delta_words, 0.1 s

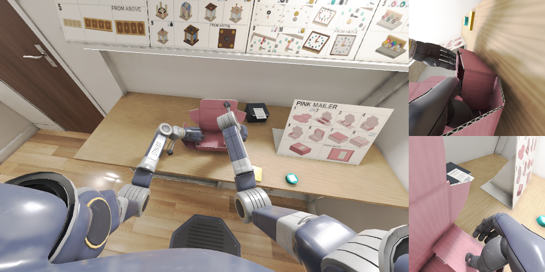R 162 614 460, -19 94 29, 98 15 15, 33, tips 17 23 124, 21 71 125, 4 72 125, -13 72 122, -27 75 110. L -33 667 488, 25 73 63, -96 9 28, 0, tips 15 -43 122, 20 -55 125, 6 -53 124, -11 -43 56, -22 -42 51. Base. Camera 1471, 0 81 59, 100 0 0

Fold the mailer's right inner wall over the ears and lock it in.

R right 1 down 7 near 2 tipnear 1 close 1t495501500i500500500m500501500l500500500 L left 1 down 10 near 1 tipnear 1 cw 1t504466480i499522489m498519487r500500500l501501500 B500500500
